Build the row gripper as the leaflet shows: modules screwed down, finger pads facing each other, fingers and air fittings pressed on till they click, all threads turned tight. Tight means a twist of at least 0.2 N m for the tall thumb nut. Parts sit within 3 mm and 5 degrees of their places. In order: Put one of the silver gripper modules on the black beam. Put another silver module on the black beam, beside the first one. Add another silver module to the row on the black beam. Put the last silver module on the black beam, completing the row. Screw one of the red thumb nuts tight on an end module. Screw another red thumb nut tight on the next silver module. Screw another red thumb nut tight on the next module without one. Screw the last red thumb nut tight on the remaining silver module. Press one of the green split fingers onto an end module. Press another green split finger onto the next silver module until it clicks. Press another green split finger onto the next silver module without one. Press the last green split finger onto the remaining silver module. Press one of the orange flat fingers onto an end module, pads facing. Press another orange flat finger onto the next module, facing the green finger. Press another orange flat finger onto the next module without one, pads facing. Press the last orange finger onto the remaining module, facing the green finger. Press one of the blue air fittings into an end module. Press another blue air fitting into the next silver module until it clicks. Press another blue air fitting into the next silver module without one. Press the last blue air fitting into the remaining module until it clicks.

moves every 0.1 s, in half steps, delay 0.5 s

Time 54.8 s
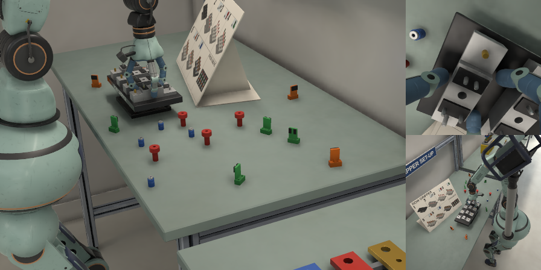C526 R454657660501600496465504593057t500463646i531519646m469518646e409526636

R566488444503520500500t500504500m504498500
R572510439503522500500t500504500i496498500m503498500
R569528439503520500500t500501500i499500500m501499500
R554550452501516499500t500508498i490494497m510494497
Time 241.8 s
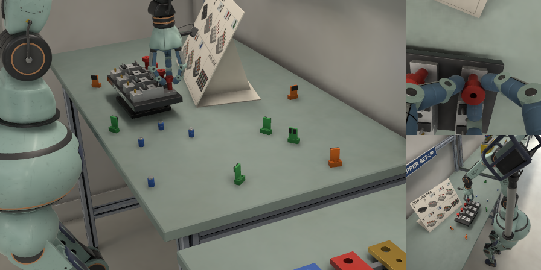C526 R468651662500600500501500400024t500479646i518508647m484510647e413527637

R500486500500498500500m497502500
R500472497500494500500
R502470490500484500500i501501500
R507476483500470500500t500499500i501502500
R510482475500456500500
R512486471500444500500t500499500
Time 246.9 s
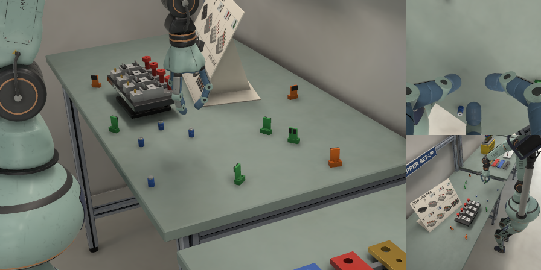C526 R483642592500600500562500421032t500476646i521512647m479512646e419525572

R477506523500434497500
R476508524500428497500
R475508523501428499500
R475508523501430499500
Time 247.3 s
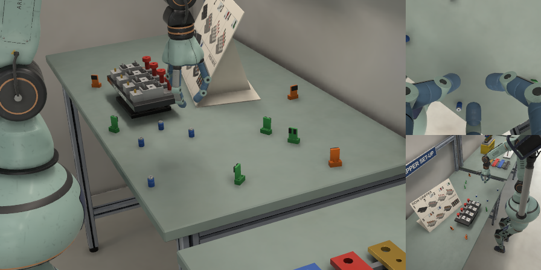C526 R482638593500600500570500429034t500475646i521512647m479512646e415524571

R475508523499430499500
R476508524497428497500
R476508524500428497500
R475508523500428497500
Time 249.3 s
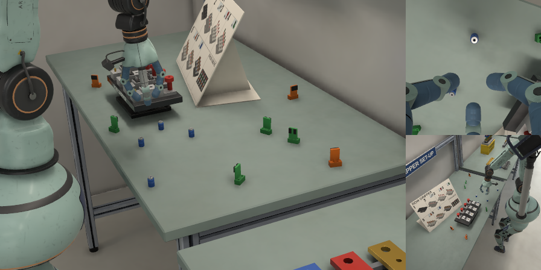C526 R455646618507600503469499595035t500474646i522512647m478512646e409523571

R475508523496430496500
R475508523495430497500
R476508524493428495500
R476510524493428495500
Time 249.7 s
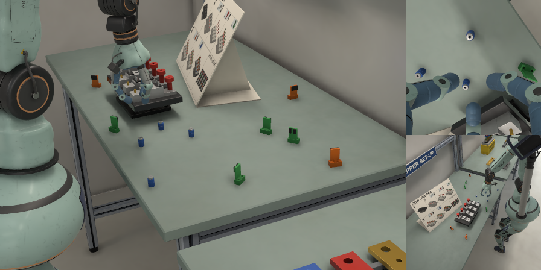C526 R450648623508600503425504566035t500474646i522512647m478512646e410523573

R475510523493430495500
R475508523495430497500
R475508523495430497500
R473510524493428495500
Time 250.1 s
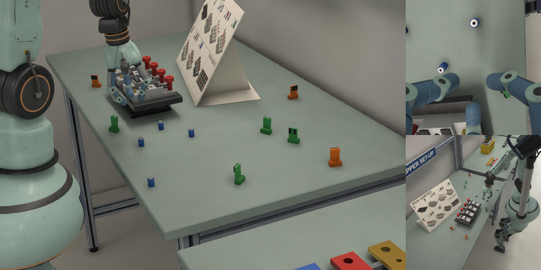C526 R444650628510599504402509517035t500474646i522512647m478512646e411523575

R475512523492430494500
R476520521493436495500
R481528517495446497500
R487534512497462497500
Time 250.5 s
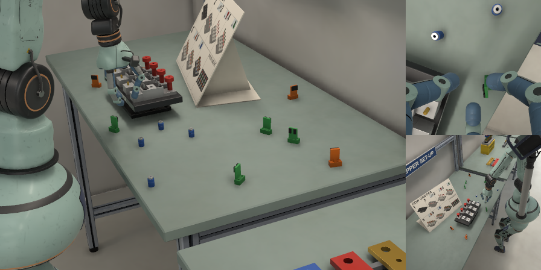C526 R439652633511599505407512464035t500474646i522512647m478512646e411524578

R493536507499480499500
R497524503500492500500
hold
hold
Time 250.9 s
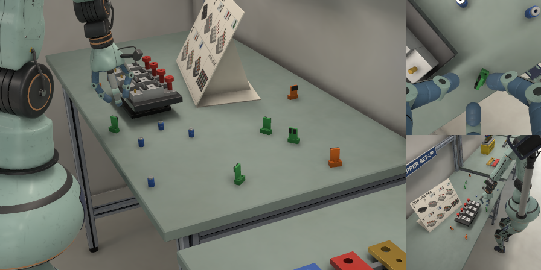C526 R434655638513599505437512423035t500474646i522512647m478512646e412525584

hold
R499512499494500500500
R499524496487500498500
R499534499489500499500
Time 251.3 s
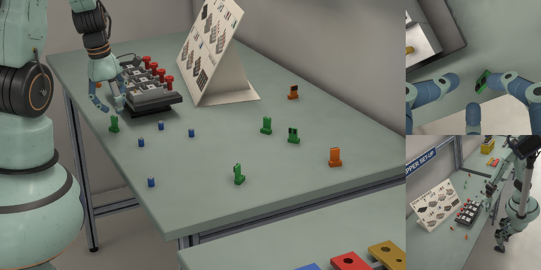C526 R432661640513599505449511415035t500474646i522512647m478512646e414527589

R499536499494500500500t500506500i495497500m504498500
R500536497t500503500i498499500m501499500
R499532499t500505498i493496497m507496497
R500518500t500505500i495497500m504498500
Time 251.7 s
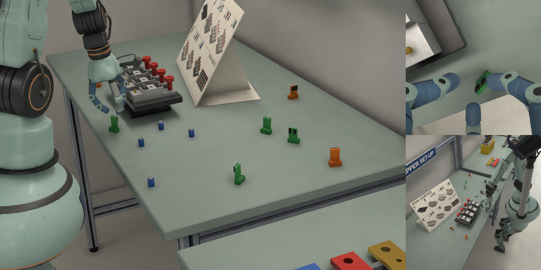C526 R432663639513599503449509415035t500474646i522512647m478512646e415528593

Rt500504500i500501500m501499502
Rt500502501i501502501m495503503
Rt500504501
hold
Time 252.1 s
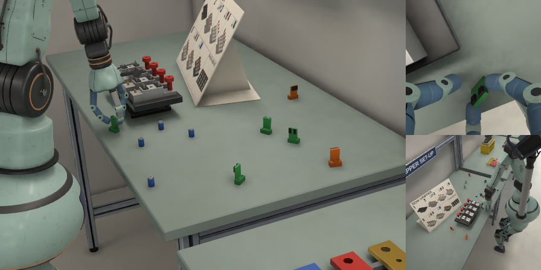C526 R432671638514599498449506414029t500478646i519511647m480511646e417532601

Rt500505500
Rt500506500
Rt500506500
Rt500505500
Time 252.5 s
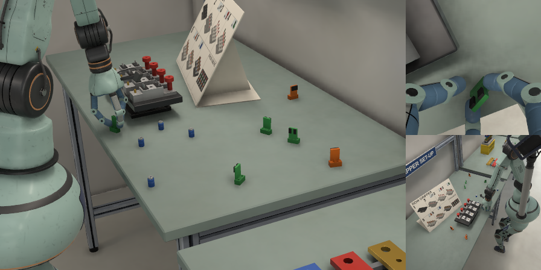C526 R432671638513599499449506414023t500482646i520511647m484508644e417532601

Rt500506500
Rt500502499i497499499m497502502
Rt500504497i492496497m502499500
Rt500507494i486492493m508496497
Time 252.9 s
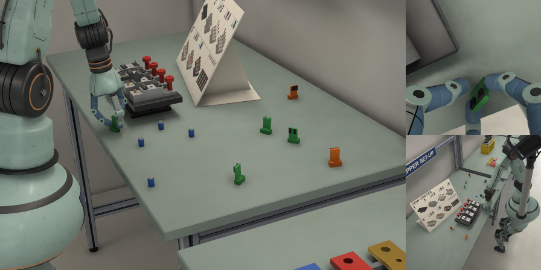C526 R432672639513599499449506414019t500488647i520511647m484509644e417532601

Rt500510494i483490491m512494495
Ri484492492
hold
hold
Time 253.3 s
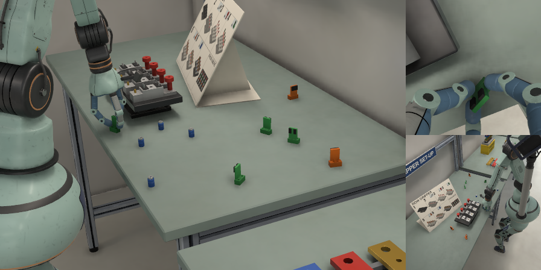C526 R432672639513599499449506414015t500494646i519511647m484509644e417532601

hold
R501482501
R501458501i484494492
R501430504500504500500t500504497i486495494m510496496
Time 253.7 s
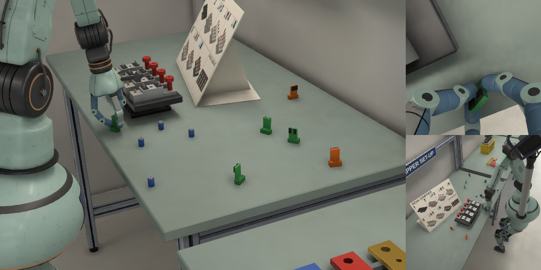C526 R432672638513599499449506414011t500497644i518509646m485507643e417532601

R501412507500512500500t500502498i489497495m508498497
R502414517504532502500t500503498i488497495m509497496
R504428531508550503500t500505497i486496494m510497495
R505450541508562503500t500507497i485495493m512496495
R504466544507570505500t500507496i484494492m513495494
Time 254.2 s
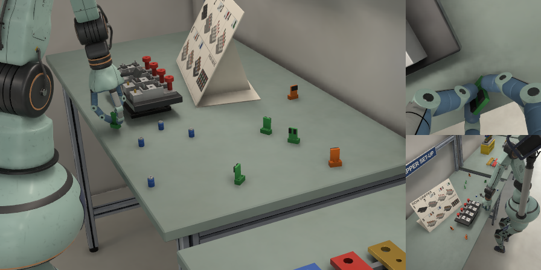C526 R432666639514599499448506415010t500497644i517508646m485507644e415529593

R504480544508572506500
R506490546510572505500
R506496546508572503500t500506497
R506496546507572505500
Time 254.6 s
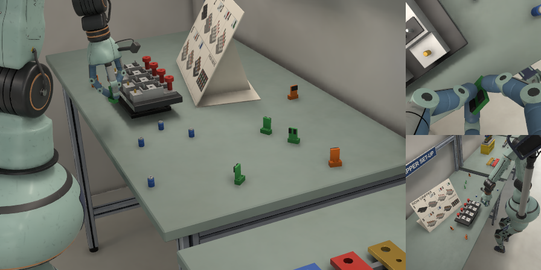C526 R433648644512599500427509433011t500496644i517509646m484507644e412525584

R504498544507572507500m514496493
R506498543507574507500
R506498543505572506500
R506498546505572506500
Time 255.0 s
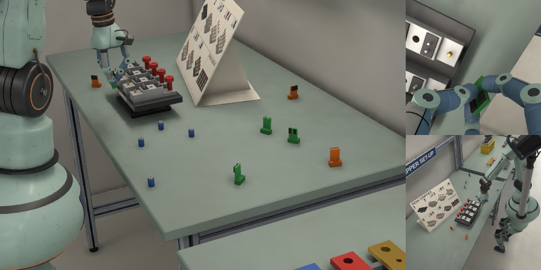C526 R433645653508600500402508481010t500497644i517509646m484507644e413527590

R506498546505572506500
R504498544502574506500
R504496544502574506500
R504496544504572507500
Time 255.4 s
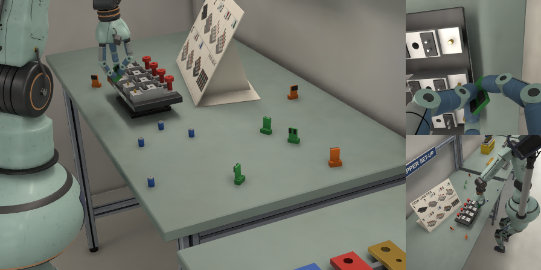C526 R434644663504600501407503535010t500497644i517509646m485507644e415530596

R506498543502572509500
R506498543501572507500
R506498546501574507500
R506498546499572508500
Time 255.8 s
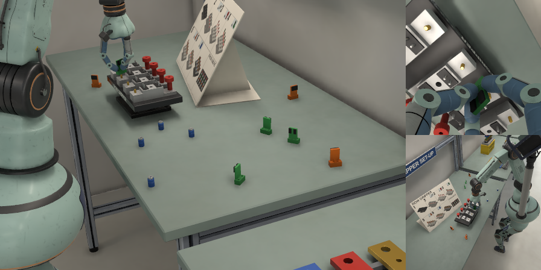C526 R435643673501600502439499579010t500497644i517509646m485507644e417533603

R506496546499574508500
R504496544498574507500
R504498544497572508500t500505497i484495492m515496492
R506498543498570510500
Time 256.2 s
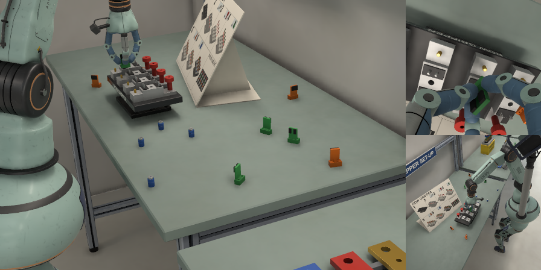C526 R436643683497600504489496599010t500497644i517509646m485507644e419537609

R506500540497568508500
R503502537497562508500
R502506530497546505500
R503510519498530504500
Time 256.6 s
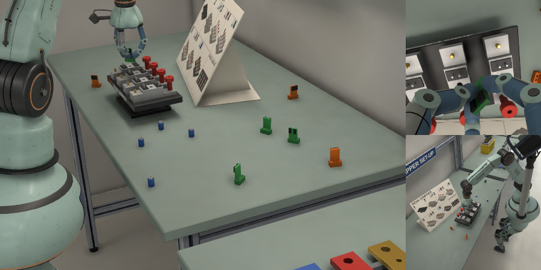C526 R437642693493600505544499590010t500497644i517509646m485507644e421542616

R501508507t500502499i486496494m513498494
Rt499500500i489497496m511499496
R500500500501500499500m511499495
hold
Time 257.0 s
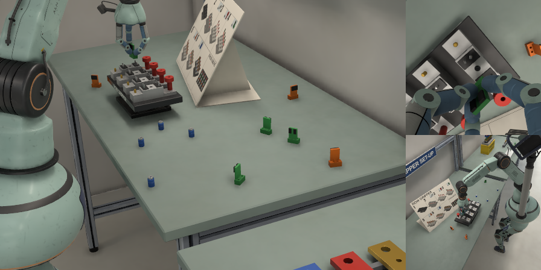C526 R438642701490599506580505559010t500497644i517509646m485507644e422547621

Rm511498495
hold
R499504499500498497500
R497506497501496492500
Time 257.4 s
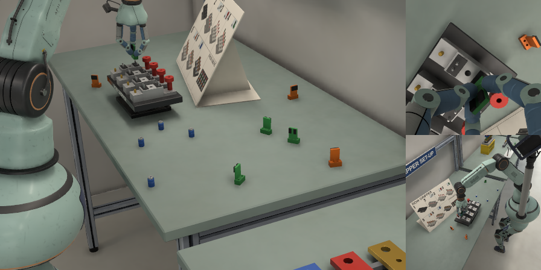C526 R439643703489599506585506552011t500496645i517509646m485508644e423548622

R496508498502494487500
R497508500504492489500
R499510499502496493500
R501512499
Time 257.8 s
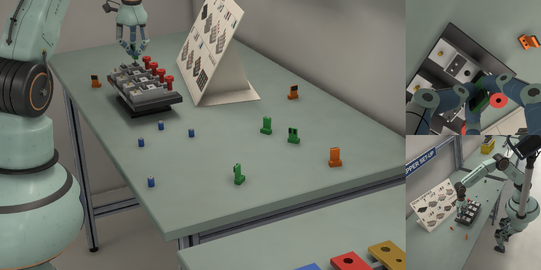C526 R439643703490599507585505552012t500496645i517510646m485508644e422547622

R500512500499500499500
R500510500
hold
R500502500
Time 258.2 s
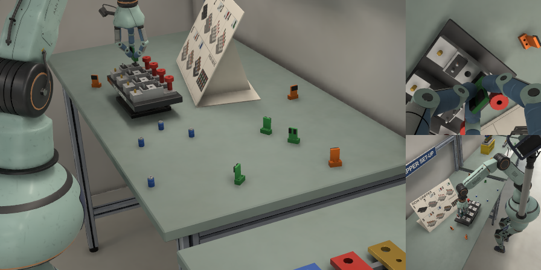C526 R438645702497600508583498556012t500496645i517510646m485508644e421546621

hold
hold
R500504500t499503498i487496494m512497494
R500510500
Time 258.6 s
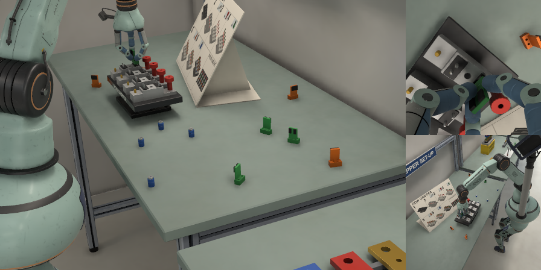C526 R438648702498600507583498556012t500496645i517510646m485508644e421547622

R500514500t499504498i486495494m513497494
R500516500t499506497i484495492m514496493
R500518500t499507496i482494491m516496492
R500520500t499508496i481493491m516495492
Rt500509494i482490490m512494495
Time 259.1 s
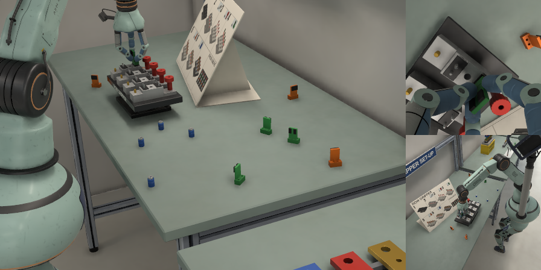C526 R438648702498600508583498556011t500496644i517509646m485508643e421547622

R500520500
hold
hold
R499504501499500501500
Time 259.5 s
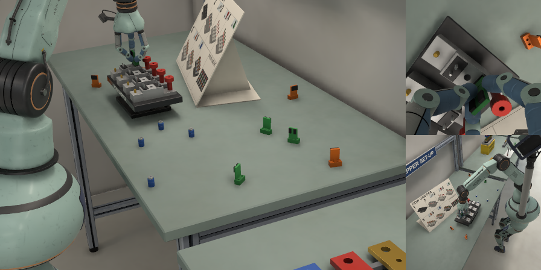C526 R438648702498600508583497556010t500497644i517509646m486507642e421547623

R499506501
R500504500
R499500499
R499498499
R500496500
R500496500
Ri483492491m514494493
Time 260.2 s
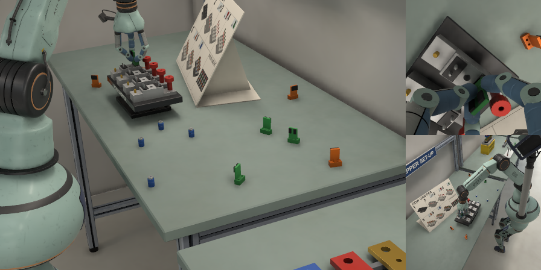C526 R438648702498600508583497556010t500497643i517508646m485507643e421547622

R499496499
hold
Rt500507496i487494494m511496495
R499498499t500502499i495498498m504499499
Rt500499500i501500500m499501500
R500500500t500497500i503501500m497502500
Rt500495500i504502500m496502500
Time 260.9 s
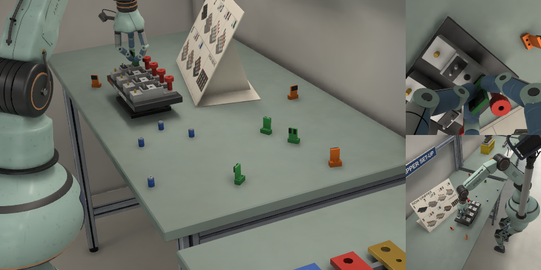C526 R438648702498600508583498556012t500496644i518509646m484507644e421547622

Rt500483501i506504500m492506501
Rt500484502i504504500m493506502
Rt500488502i500501501m494505503
Ri497499500m500501502
R500496500t500498501m504498501
R501480499i498499500
R503462495500504500500m503499500
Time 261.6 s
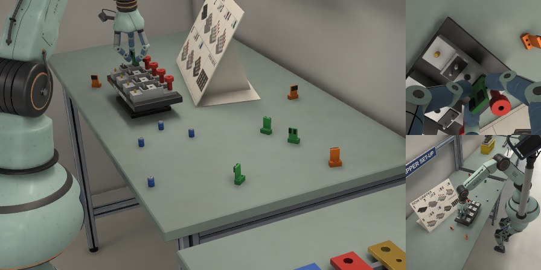C526 R438648702498600508583498556031t500482645i523512646m477512644e421547622

R514452482499516501500
R528456465497530503500t500499500
R547478442498546504500i499500500
R561500424498562504500
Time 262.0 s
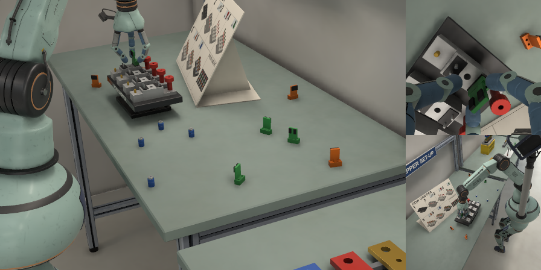C526 R438646702498600508583498556032t500477647i521512646m478512646e421547622

R570512416496570504500
R572514415496572504500
R570516416496572504500
R572516415496572504500
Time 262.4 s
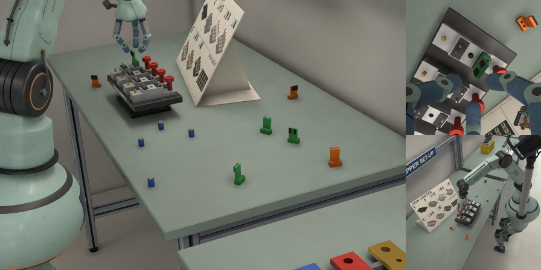C526 R444638695498600507593500537032t500476647i521512647m479512646e422541615

R576516417496572501500
R578514420496572501500
R580516424496574501500
R584516429496574501500
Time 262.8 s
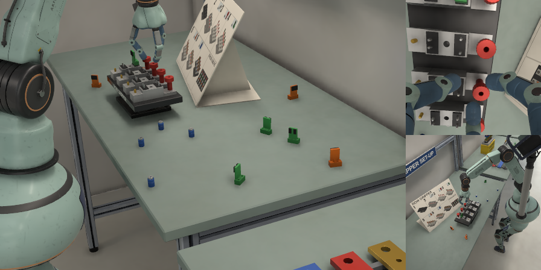C526 R460641677498600506599503484032t500476647i521512647m479512646e426537605

R588516433496572501500
R590516436497572503500
R591516440496572501500
R594516443497572500500
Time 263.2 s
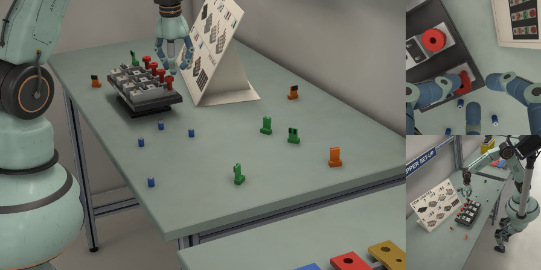C526 R477644659498600505575504434032t500476647i521512647m479512646e432536598

R598516448497572500500
R598516448497572500500
R599518449496572498500
R595518450496570498500
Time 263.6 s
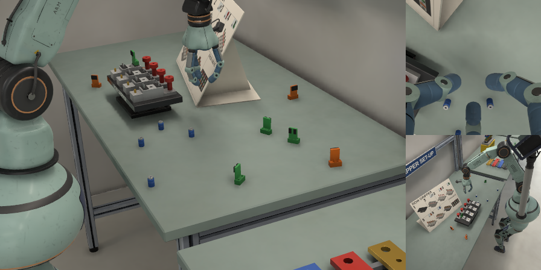C526 R496648645498600503529504404032t500476647i521512647m479512646e441540596

R588526454497564500500
R576534459499556499500
R548540476497536497500
R522538491499516499500
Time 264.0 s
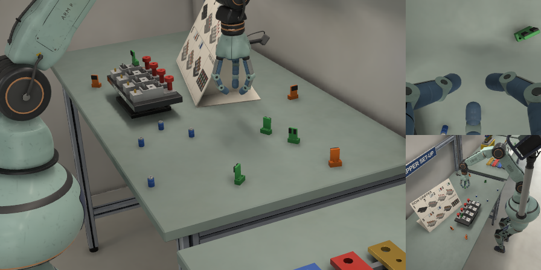C526 R518651634499600502474501403032t500476647i521512647m479512646e452547594

R504524499500504497500
hold
hold
hold
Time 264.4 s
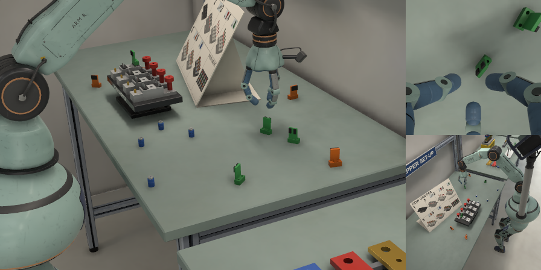C526 R533658625499600500438500421032t500476647i521512647m479512646e463557593

hold
hold
R497516500
R495530497
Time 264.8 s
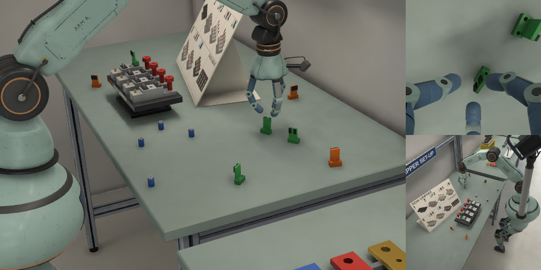C526 R534661625500600500437501423032t500476647i521512647m479512646e464558593

R496536498
R497534500t500505500i495497500m504498500
R500532500
R500528500t500505500i495497500m504498500
R500516500t500505500i499499500m500499500
R500506500t500501499i497499498m502499499
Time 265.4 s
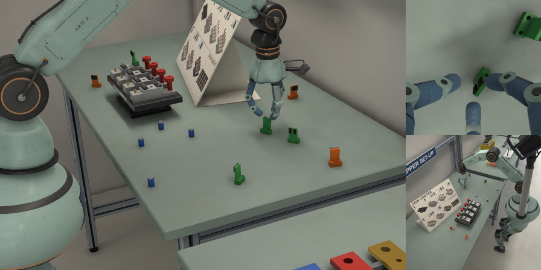C526 R533665625500600500437501422032t500476647i521512647m479512646e465560594

Rt500504498i492496496m507496497
Rt500507496i487493493m512494494
Rt500510495i483491491m517492492
Rt500508496m517493492
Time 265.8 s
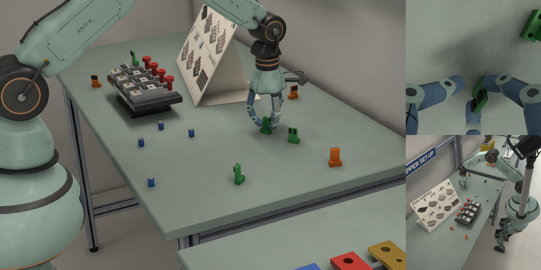C526 R533672625500600500437500422024t500481647i517509647m482510647e467562594

Ri483495492m517494492
hold
hold
hold
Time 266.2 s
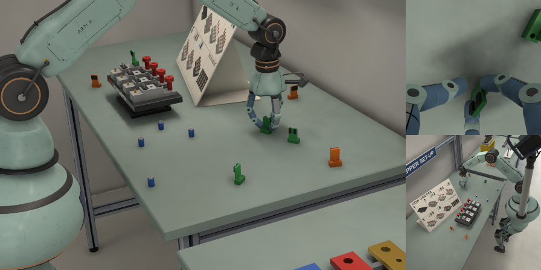C526 R533672625500600500437500422018t500487644i517506646m482507646e467563594

hold
R500482500
R500458500
R497430503500498500500
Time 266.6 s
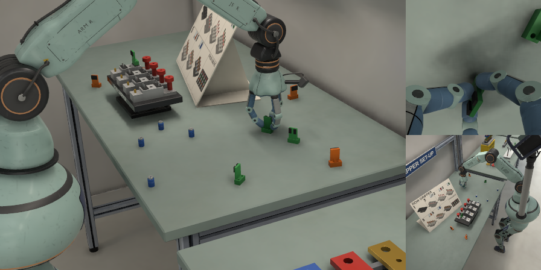C526 R533672625500600500437501422013t500492641i517502645m482505646e467563594

R491412505499494501500
R475408517499480501500
R457414533500462500500
R436438549500446500500
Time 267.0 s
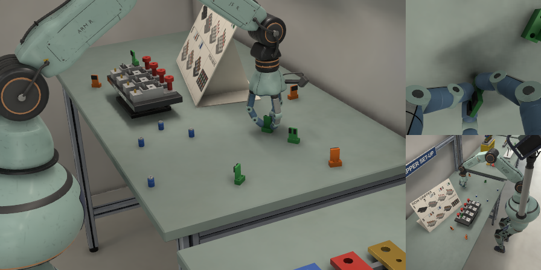C526 R533669625500600500437501422013t500492641i517502645m482505646e465560594

R422462556500436500500
R416480562500430500500
R414486563500428500500
R414490563500428500500
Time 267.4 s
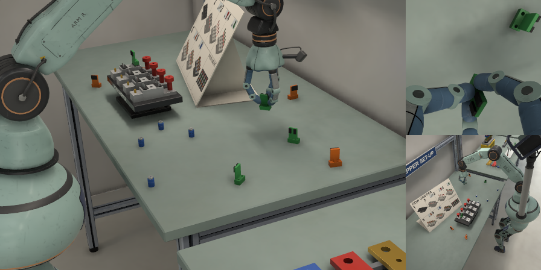C526 R529651627501600500446500416011t500493641i515501644m483504645e457551593

R414490563500428500500
R416490562500428500500
R414490563500428500500
R414490563499428499500
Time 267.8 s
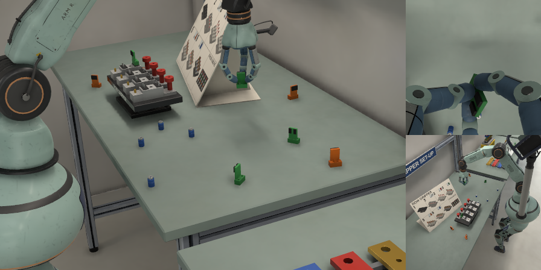C526 R513643640502600501491501400011t500493641i515501644m483504645e446543595

R414490563499428499500
R416490562500428500500
R416490562500430500500
R416490562499430499500
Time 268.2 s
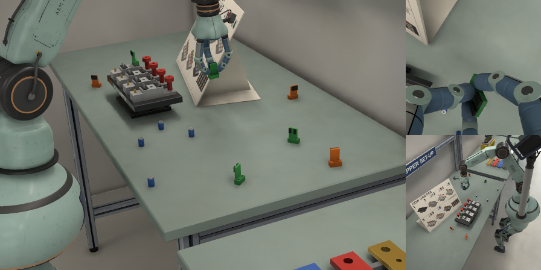C526 R494641653502600501545500411011t500493641i515501644m483504645e437539598

R414490563499428499500
R414490563497428500500
R417492560497430500500
R425506554500438500500
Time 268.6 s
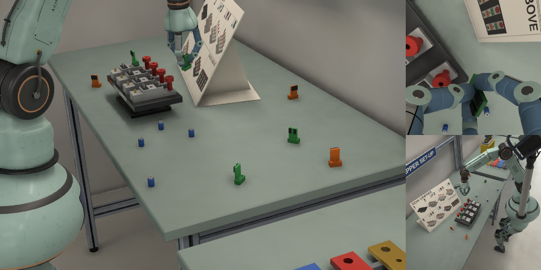C526 R475639667503600501585498447011t500493641i515501644m483504645e429537602

R438522544500448500500
R463532528500468500500
R484534512500486500500
R496524504
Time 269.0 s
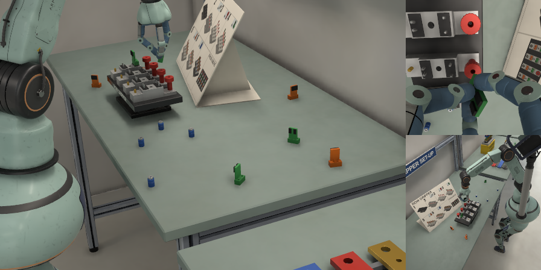C526 R457636680504600501600496498011t500493641i515501644m483504645e423537608

hold
hold
hold
R499496499503502495500
